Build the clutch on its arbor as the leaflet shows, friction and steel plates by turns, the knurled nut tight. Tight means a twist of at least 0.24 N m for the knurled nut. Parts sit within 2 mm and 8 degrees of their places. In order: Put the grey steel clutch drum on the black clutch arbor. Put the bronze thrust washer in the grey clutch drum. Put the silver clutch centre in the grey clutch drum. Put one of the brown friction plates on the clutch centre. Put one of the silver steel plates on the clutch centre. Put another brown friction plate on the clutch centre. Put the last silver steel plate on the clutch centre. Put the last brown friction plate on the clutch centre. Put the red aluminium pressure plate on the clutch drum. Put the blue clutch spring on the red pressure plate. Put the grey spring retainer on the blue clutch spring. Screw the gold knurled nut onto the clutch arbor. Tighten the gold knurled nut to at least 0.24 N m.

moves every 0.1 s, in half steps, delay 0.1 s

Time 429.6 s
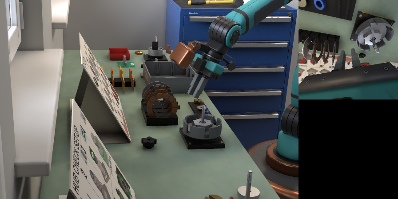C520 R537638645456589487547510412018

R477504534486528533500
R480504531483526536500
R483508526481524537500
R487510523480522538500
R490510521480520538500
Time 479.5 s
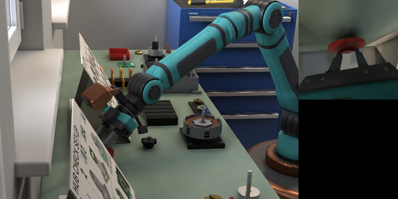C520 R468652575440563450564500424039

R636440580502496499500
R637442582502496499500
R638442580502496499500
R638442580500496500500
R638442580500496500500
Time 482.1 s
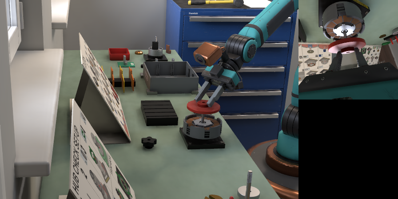C520 R545637621445564446571500429039

R501552502
R501552502
R501544502
R503532501
R504516502
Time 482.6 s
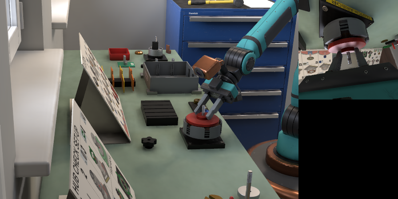C520 R545648621445564446571500429039

hold
hold
hold
R501500502500500500511
hold
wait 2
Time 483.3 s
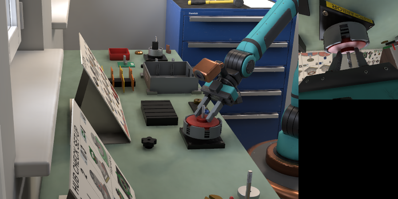C520 R545649621445564445571500429039

hold
R503498501
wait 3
R501486502
R503472505
R518456524500504500500
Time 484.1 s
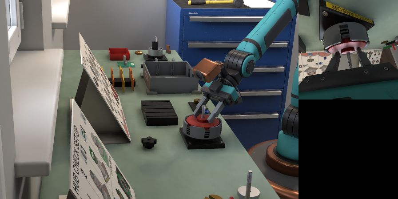C520 R545648621445564446571500429050

R537446548502506499500
R560444578502510496500
R571448602504514495483
R564470623504516495500
R547498637504518495500
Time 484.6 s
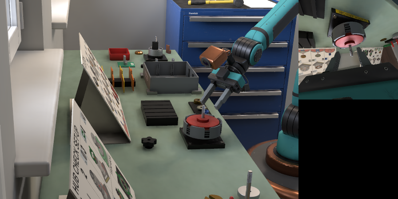C520 R554638634444565450567500425035

R520532641504518495500
R500554637506518494500
R489564623506516494500
R485560607505512497500
R486548584503510498500
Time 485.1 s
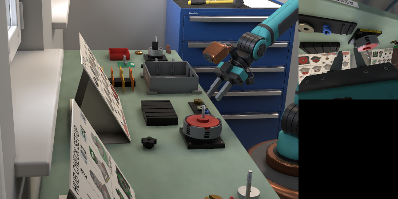C520 R557646661441569458557499418033

R490532560
R495516535502504499500
hold
hold
hold
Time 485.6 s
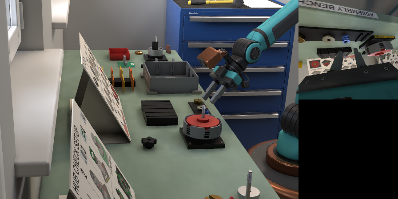C520 R555651670440570461555500416033

hold
hold
hold
R502498499
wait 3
R499508498
R495520496
R494534494
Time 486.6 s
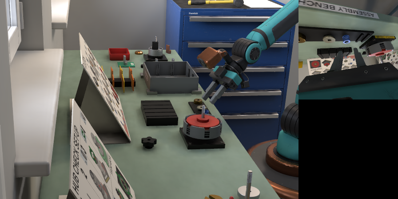C520 R555652670440570461554500416033

R491542494
R494540494
R494536494
R495528496
R496524498
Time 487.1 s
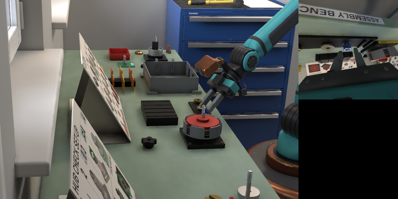C520 R553660669440570461554500416033

R497516499
R500506500
hold
hold
R502498499500500500467
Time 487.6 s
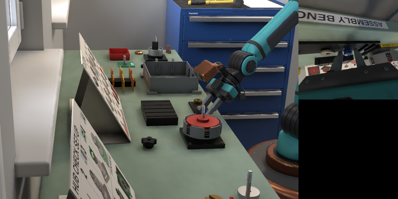C520 R552663669440570461554500416033

hold
hold
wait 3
R503484501
R501470497
R499446484500498500500
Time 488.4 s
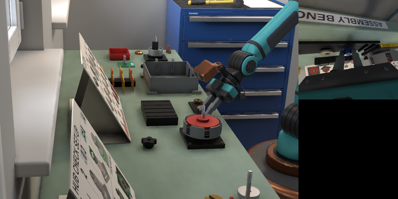C520 R552662668440570461554500416023

R494428463500496500500
R491416429500492500500
R486412401500488500500
R482412380500484500500
R482414372498482501500
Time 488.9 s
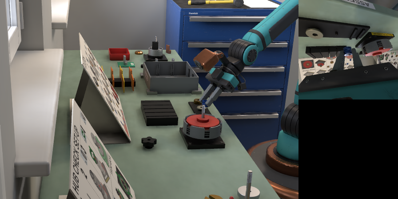C520 R550648657442570459558500419023

R482416370498482501500
R482420370498482501500
R482440377498484501500
R484466390498486501500
R488490414498488501500
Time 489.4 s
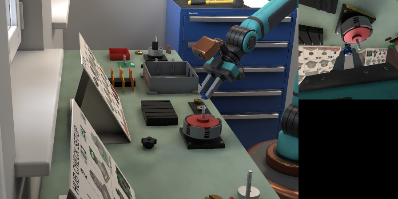C520 R546633631447570452567501426023

R493504440
R498506468
hold
hold
hold
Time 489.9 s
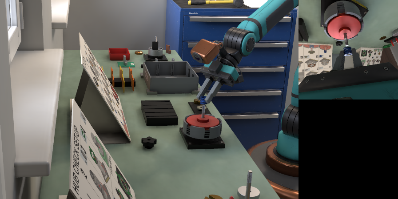C520 R545633621449570450570500429023

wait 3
R502496503
hold
hold
R501502502
R501508502502500499500
R501514502
R503516501
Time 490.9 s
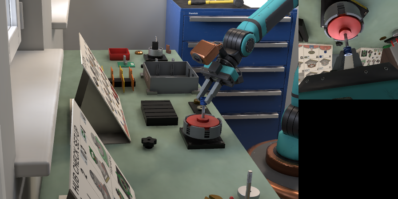C520 R544635621449570450570500429023

R503522501
R503528501
R501538502
R501544502
R502540503
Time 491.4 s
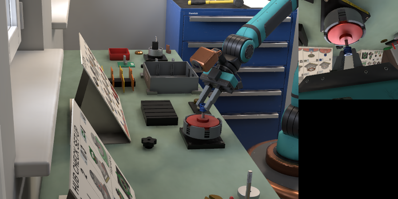C520 R544641621450571450570501429023

R503528501
R504516502
hold
hold
hold
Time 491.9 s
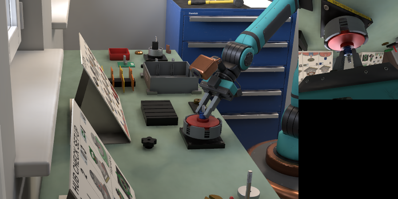C520 R545646621449570450570501429023

R501498502500500500510
hold
hold
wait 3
R503484501
R505470504
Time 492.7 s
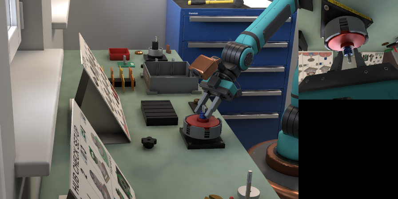C520 R545645621449571450570501429033

R516448516500504500500
R526436535500508500500
R535448573500512500500
R534472607498516501517
R524504633498520501500
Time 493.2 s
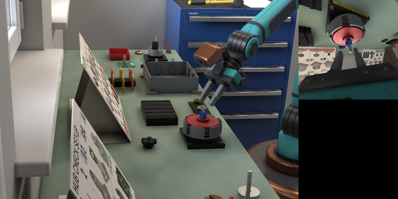C520 R549636630447571453566500425048

R517524643500520500500
R512538646500520500500
R512542646500520500500
R512544646500520500500
R509544643502520499500
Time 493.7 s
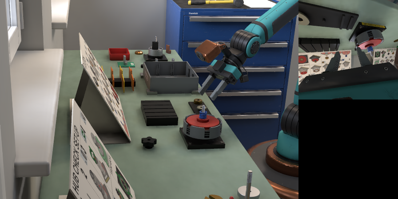C520 R552643659441570460555499417050

R507540633503518501500
R508534615503516501500
R506526588503512501500
R504518563
R502510535500504500500
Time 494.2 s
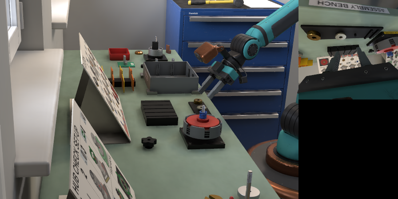C520 R553650681437570467547500412050

hold
R502498506500502500500
hold
hold
hold
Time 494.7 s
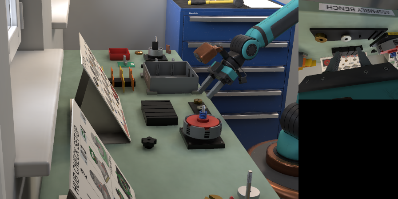C520 R553651683437570467546500411050

R500508500
R496520498
R492534496
R491542494
R492540496
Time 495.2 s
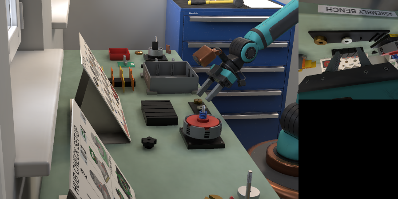C520 R551655683437570467546500411050

R494536494
R495528496
R496524498
R497516499
hold
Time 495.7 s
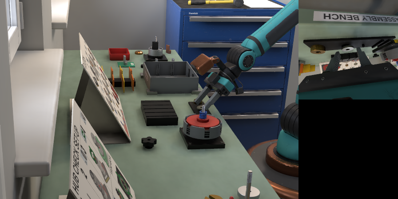C520 R550662682437570467546500411050

hold
hold
R502498499500500500460
R502498499500500500460
R502498499500500500460
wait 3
R503498501500500500460
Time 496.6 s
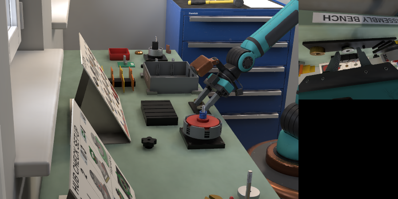C520 R550662682437570467546500411035

R503498501500500500490
R503498501500500500490
R501498502500500500490
hold
hold
hold
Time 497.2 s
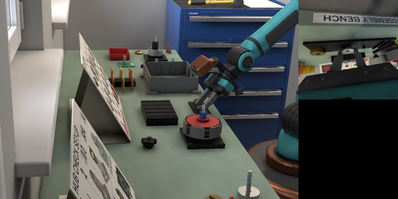C520 R550662682437571467546500411034

R502498499
hold
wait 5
R502498499
hold
hold
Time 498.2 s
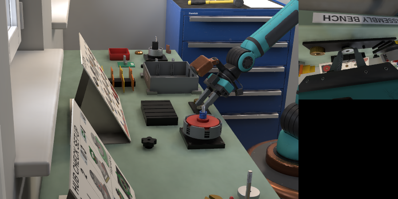C520 R550662682437571467546500411034

hold
R502482499
R501466494
R500442471501496502500
R496428440501490502500
R492424399500484500500
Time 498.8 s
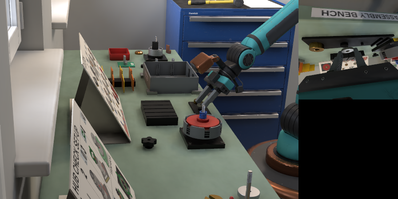C520 R550657680437570467547500412034

R488426368500480500500
R488428349498478501500
R487428340498476501500
R488430339497476499500
R488434339497476499500
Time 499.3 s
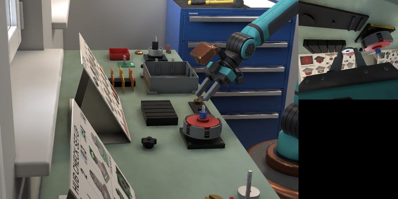C520 R547642653442571459558501419034

R489448348497478499500
R490464360498480501500
R494484391498484501500
R495496421498488501500
R498500458
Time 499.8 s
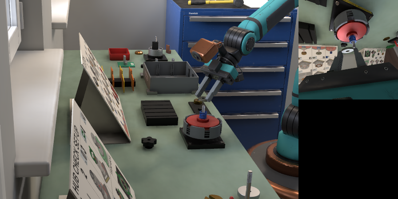C520 R545634624448571452569501428034

R501498480
hold
hold
R501498502
hold
hold
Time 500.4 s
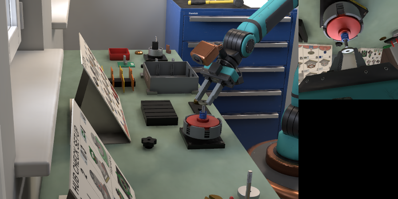C520 R544634620449570450570500429034

hold
R502496503
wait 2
R502502503499500498500
R502508503498500497500
R502512503
R501516502
R503520501
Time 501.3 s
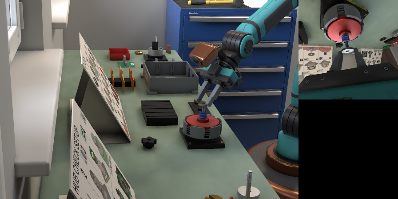C520 R544636621450571449570499429034

R503524501
R503524501
R501520502
R501512502
hold
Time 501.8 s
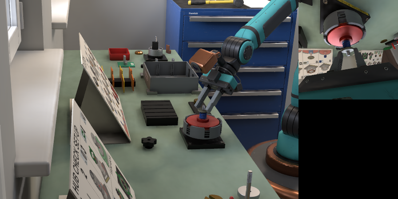C520 R544641621450571449570499429034

hold
hold
R503498501500500500512
hold
hold
hold
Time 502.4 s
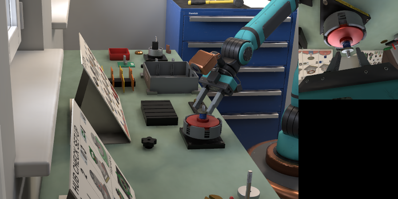C520 R544642620451571450570499429046

R502496503
hold
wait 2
R503482501
R502464503502498499500
R504444517508490497500
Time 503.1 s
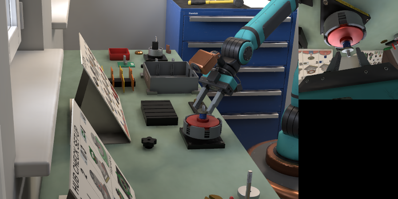C520 R545640621451571450571499429046

R506436537517482493500
R509458567525474490500
R509486593529468490500
R511516613531466489500
R512530625533464488500
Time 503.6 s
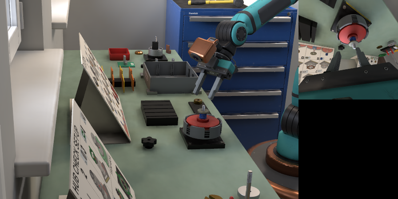C520 R546634634463581454582505443046

R512538629533464488500
R513542631534464487500
R513542634534464487500
R513542634535464488500
R511540635535466488500
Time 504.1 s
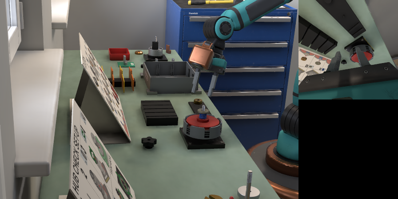C520 R548642660481593467594508467046

R511540635535466488500
R510542638534466487500
R509542636534466487500
R509540631534466487500
R508536623534468489500
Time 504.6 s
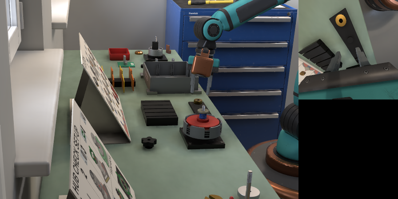C520 R549651687495599487600504493046

R508528601528474491500
R507520575520482494500
R503510544512490497500
R502504521
R501500509504498499500
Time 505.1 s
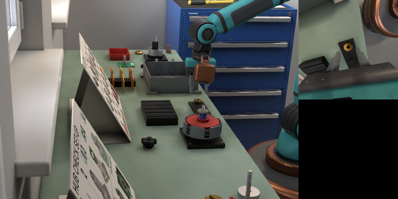C520 R550655702500600499600500507046

hold
hold
hold
R502512499
R502526499
R502540499
